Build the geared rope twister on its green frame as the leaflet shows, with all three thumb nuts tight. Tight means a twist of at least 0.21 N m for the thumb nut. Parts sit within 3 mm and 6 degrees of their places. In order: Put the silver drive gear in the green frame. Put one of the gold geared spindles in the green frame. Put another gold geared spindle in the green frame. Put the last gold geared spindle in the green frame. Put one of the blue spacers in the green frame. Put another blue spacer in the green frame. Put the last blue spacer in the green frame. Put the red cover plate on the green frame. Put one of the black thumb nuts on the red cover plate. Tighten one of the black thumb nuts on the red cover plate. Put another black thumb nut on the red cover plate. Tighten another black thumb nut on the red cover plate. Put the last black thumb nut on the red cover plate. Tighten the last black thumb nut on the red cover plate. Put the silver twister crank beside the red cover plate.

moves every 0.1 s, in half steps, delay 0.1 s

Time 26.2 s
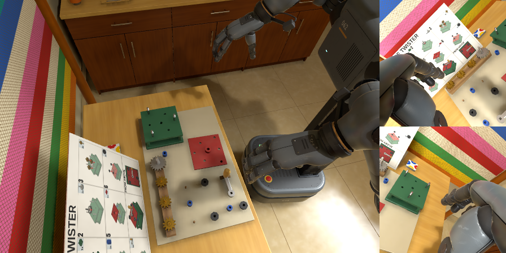C557 R539625400502600502400502496096t517487622i529606624m506607625r482607621e574593490 L550621303502600499600499506096t517513622i529394623m506393625r482393621e631641289

hold
B504500500
B515500500
B530500500
B544500500
B553500500
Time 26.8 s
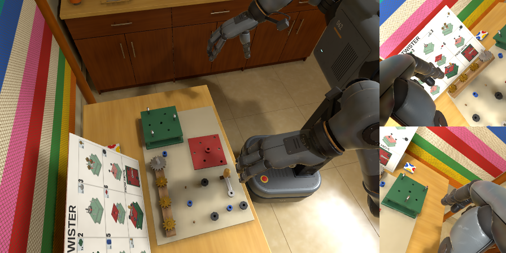C557 R529624400501600502400501496096t517487622i529606624m506607625r482607621e562593490 L540621303501600499600499506096t517513622i529394623m506393625r482393621e619641289

B558500499
B558500499
B554500500
B545500500
B533500500
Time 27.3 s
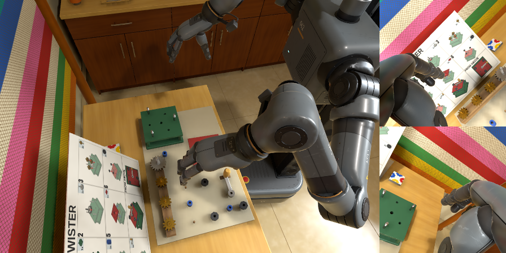C557 R498625399502600502400502496096t517487622i529606623m506607625r482607621e533593489 L509622302502600499600498506096t517513622i529394623m506393625r482393621e590641287

B518500500
hold
hold
hold
hold
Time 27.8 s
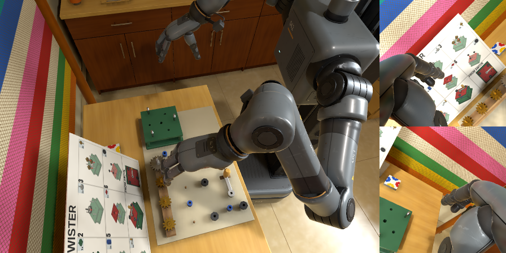C557 R495624398501600502400501496096t517487622i529606623m506607625r482607621e529593488 L506621302501600499600499506096t517513622i529394623m506393625r482393621e586641287

hold
hold
hold
hold
hold
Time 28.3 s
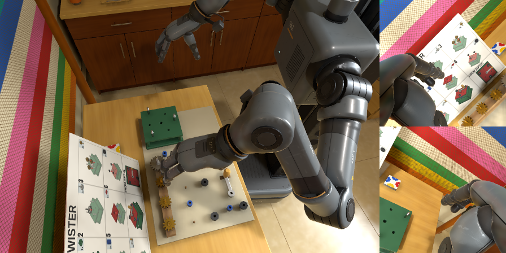C557 R494624398502600502400502496096t517487622i529606623m506607625r482607621e529593488 L505621302501600499600499506096t517513622i529394623m506393625r482393621e586641287

Lr501508501
Lr503537497
Lr505562472
Lr504555453
Lr502528452
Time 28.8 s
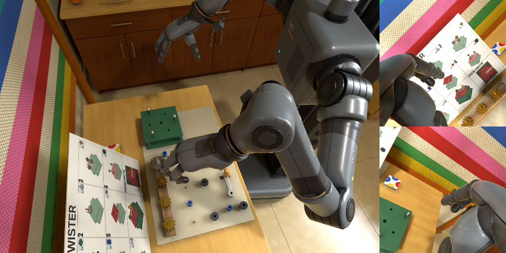C557 R494625398502600502400502496096t517487622i529606623m506607625r482607621e529593488 L505621302501600499600499506096t517513622i529394623m506393625r487454596e586641287

Lr500506472
Lr500500490
Lr500500496
R499504503497500499500 L498504504t500495501i499505501m500506500
R499512510493500500500 L494512509500502500500t500489502i499511501m500511500e508496497
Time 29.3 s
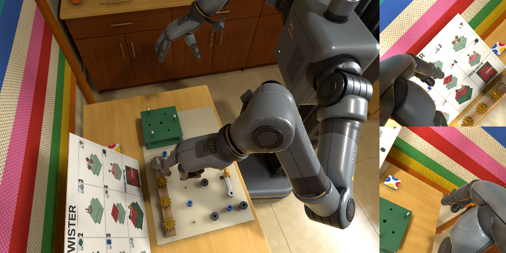C557 R494625398502600501400502496096t517487622i529606623m506607625r482607621e529593489 L505622302501600499600499506096t517512622i529395624m506394625r487460567e586641287

R497526518487500498500 L487522517500506500500t500487502i499511501m500512500e517492494
R495538526482498497500 L481532526500508500500t500488501i499512500m500512500e516496495
R493546530477498498500 L477540531500508500500t500493500i499512500m500512500
R492548533476498496500 L475540532500508500500i499511500m500512500
R492548533476498496500 L474540530500510500500t500497498i499511500m500512500
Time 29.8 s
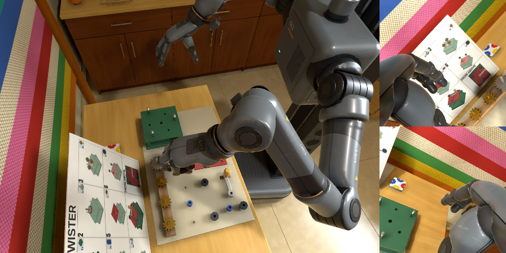C557 R492635405504599484400503494096t517487622i529606623m506607625r482607621e534602502 L500630308502600499600498499066t517497624i527415625m506414625r487460567e588641287

R494546532477498498500 L476540529500510500500t500491500i499510500m500511500
R494548532477498498500 L477542531501508502500t500489500i500505500m500505500
R495548534476498496500 L475540532501508502500t500489500i500503500m500504500
R495548534476500496500 L475540532500508500500t500499500i500503500
R494548532475500497500 L476540529500510500500t500490499i499508499m500508499r500500498
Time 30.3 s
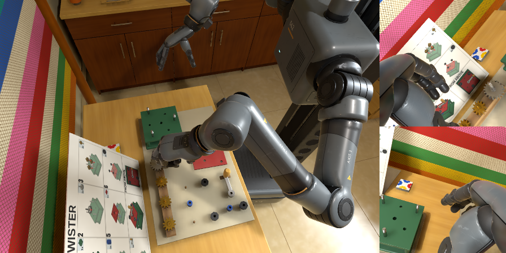C557 R491647413507593464400504492096t517487622i529606623m506607625r482607621e546611517 L493641317502600499600498491044t517485624i526425625m506425625r487460567e586644289

R493548530476498499500 L476542529501510502500t500497500i500501500m500501500r500499500
R493548530477498498500 L476542529501508502500t500492499i500502499m500502499
R494548532476498496500 L476542529500508500500t500501500i500496500m500496500r500500501
R494548532476498496500 L474540530498508501500t500501500
R492548533476498496500 L474540530498508501500
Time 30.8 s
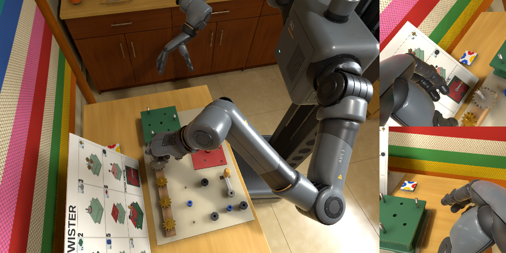C557 R489660421510582444401505489096t517487622i529606623m506607625r482607621e559617526 L486653325502600499598498482038t517481623i526426624m506426624r487460567e582647291

R494550532476498496500 L476540529500510500500
R494550532475500497500 L476540529501510502500
R494550532476500499500 L476540529501508502500
R495546529477498498500 L479536527500508500500
R494540525482498497500 L480532524500508500500
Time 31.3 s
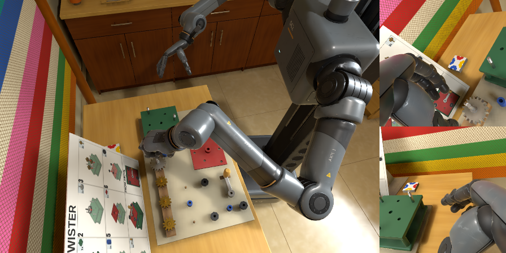C557 R488672429513568428401505486096t517487622i529606623m506607625r482607621e568628529 L479663332502600499597498474040t517481623i526425624m506425624r487460567e578651295

R495534519485500498500 L484526519
R498524513490500499500 L490518514501504502500
R500514507493500500500 L495510508
hold
hold
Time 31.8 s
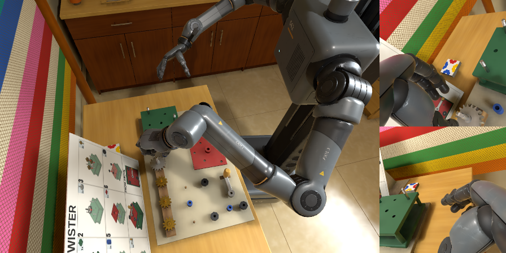C557 R487677432514561422401504486096t517487622i529606623m506607625r482607621e574638528 L477668336501600499596499471040t517481623i526425624m506425624r487460567e576652297

hold
hold
L500506500t500496500i500504500m500504500
L500514500t500492499i500503500m500503500r500500499
L500526500t500498500i500501500m500501500r500500501
L500534500t500497500i500501500m500501500r500500501
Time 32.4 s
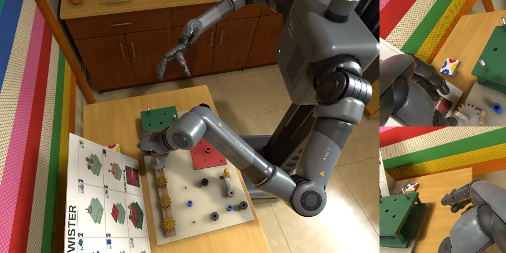C557 R487677432514561422401504486096t517487622i529606623m506607625r482607621e574638528 L477671336501600499596499471032t517476623i526428624m506427624r487460566e577653297

L500538500t501488498i499507499m500506499r500500498
L500538500t500498500i500501500m500501500r500500499
L498536501t500504501m500500501
L500536500m500498501r500500501
L502532499r500500501
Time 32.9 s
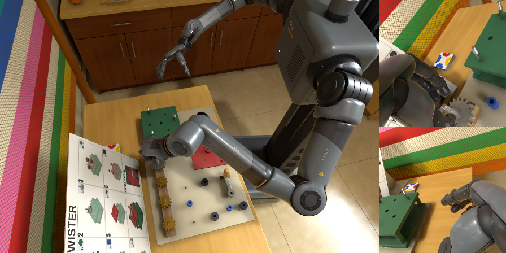C557 R487677432514561422401504486096t517487622i529606623m506607625r482607621e574638528 L476681336501600499596499471031t517476624i526429624m506429625r487460566e580656298

L502526499
L500518500
L500514500
hold
hold
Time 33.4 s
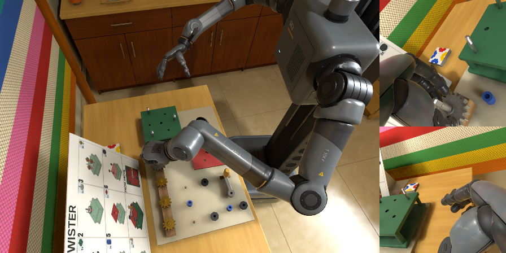C557 R487677432514561422401504486096t517487622i529606623m506607625r482607621e574638528 L476686336501600499596499471033t517478624i526429624m506429625r487460567e581658299

hold
Lt500493500i500504501m500505500
hold
Lt500493500i500505500m500505500
Lt500494500i499507500m500505500
Lt500495500i499507500m500505500
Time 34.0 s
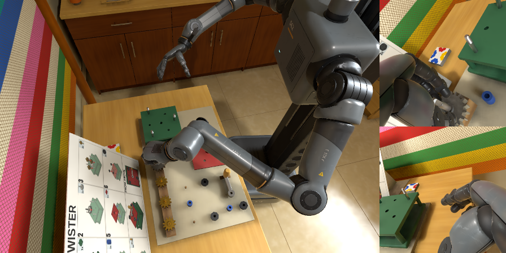C557 R487677432514561422401504486096t517487622i529606623m506607625r482607621e574638528 L476686336501600499596499471019t517470624i525434625m506435625r487460567e581658299

Lt500495500i499506500m500505500
Lt500495500i499507500m500506500
Lt500495500i499507500m500505500
Lt500494499i499507499m500506499
Lt500494499i499506499m500500499
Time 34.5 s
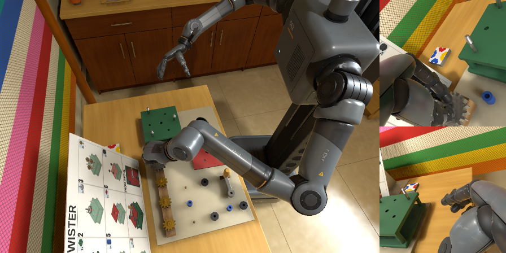C557 R487677432514561422401504486096t517487622i529606623m506607625r482607621e574638528 L476686336501600499596499471003t517463624i524445625m506442625r487460567e581658299

Lt500496499m500502499
Lt501491497i500505498m500505498r500500498
Lt501487495i499507497m500508497r500500497
Lt501490496i500505497m500507497
Lt501490496i500505498r500500497
